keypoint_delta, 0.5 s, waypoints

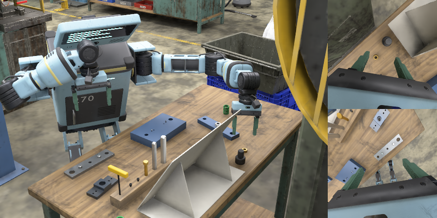R -269 670 1340, 0 100 0, -94 0 -35, 110. L 318 826 1396, -4 97 -23, -100 -4 2, 71. Base. Camera 940, 0 46 89, 100 1 0

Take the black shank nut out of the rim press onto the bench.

L501524494504490484458484447 B500500500
